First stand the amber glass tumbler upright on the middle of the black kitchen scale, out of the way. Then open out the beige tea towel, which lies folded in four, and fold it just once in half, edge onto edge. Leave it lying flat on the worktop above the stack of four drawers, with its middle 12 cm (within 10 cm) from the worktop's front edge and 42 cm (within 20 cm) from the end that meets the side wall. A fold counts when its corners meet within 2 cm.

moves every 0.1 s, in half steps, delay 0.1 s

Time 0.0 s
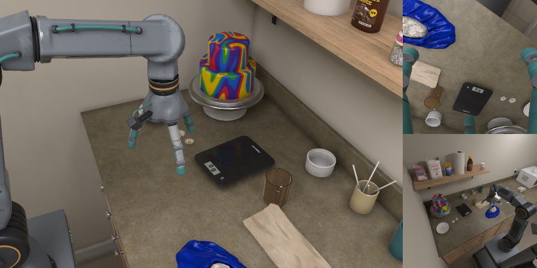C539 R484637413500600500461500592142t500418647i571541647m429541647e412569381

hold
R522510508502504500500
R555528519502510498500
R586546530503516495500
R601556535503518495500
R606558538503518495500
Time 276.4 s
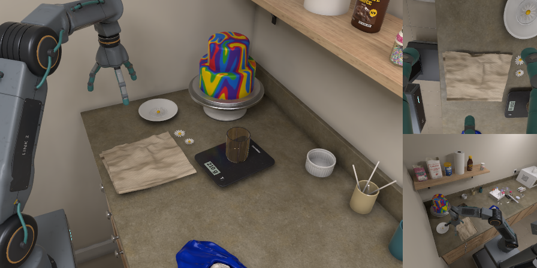C539 R438656506500600500600500496142t500418646i571541647m429541647e414587431

hold
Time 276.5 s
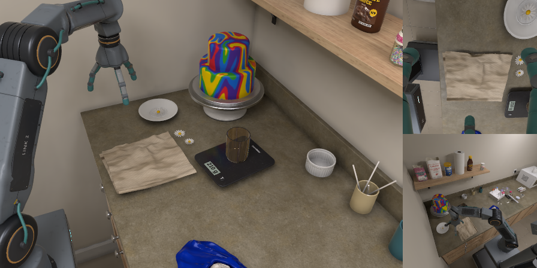C539 R438656506500600500600500496142t500418646i571541647m429541647e414587431

done
